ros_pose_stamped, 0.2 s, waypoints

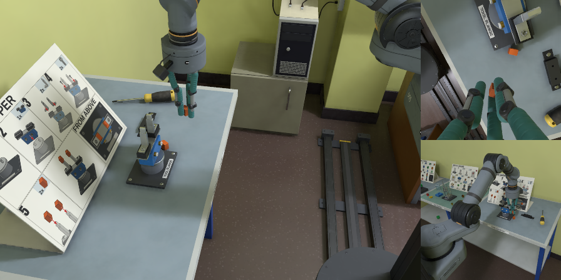R 651 -64 125, 0 0 -100, 94 35 0, 17. Base. Camera 436 707 733, 15 -73 -67, -98 -19 -1
pose: {position: {x: 0.6510, y: -0.0645, z: 0.1251}, orientation: {x: 0.568, y: 0.823, z: 0.001, w: 0.003}}
gripper: {position: 0.0166}
base: {forward: 0.0000, left: 0.0000, turn_left: 0.000}

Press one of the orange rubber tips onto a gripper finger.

pose: {position: {x: 0.6609, y: -0.0431, z: 0.1667}, orientation: {x: 0.521, y: 0.854, z: -0.002, w: -0.001}}
gripper: {position: 0.0071}
base: {forward: 0.0000, left: -0.0001, turn_left: 0.000}
